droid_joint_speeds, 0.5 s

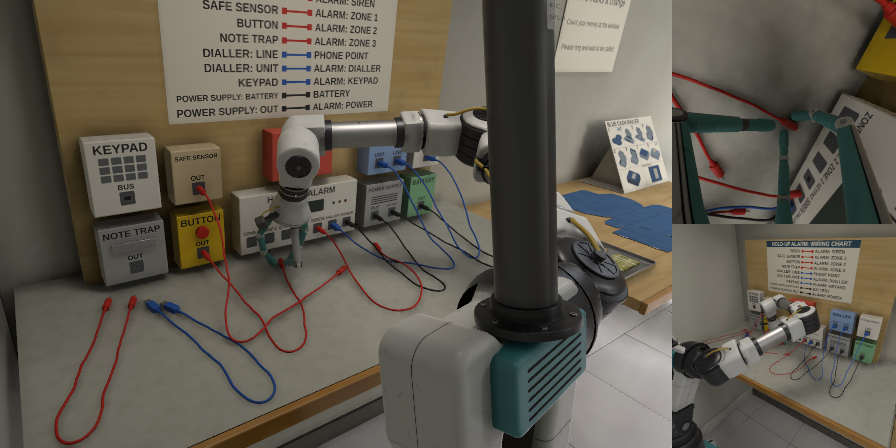R joints 128 42 -109 97 -92 80 -106, 667 -174 11, 32 -12 -94, 88 -32 34, 26, tips 0 -19 167, 17 10 200, -18 10 200. Torso joints 174. Base. Camera -79 362 495, 68 -63 -39, -66 -75 5

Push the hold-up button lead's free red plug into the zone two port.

[-0.01, -0.03, 0.00, -0.03, 0.01, 0.04, 0.13, 0.85, 0.000, 0.000, 0.000, 0.000, 0.000, 0.000, 0.000, 0.000, 0.000, 0.000, 0.000, 0.000, 0.000]
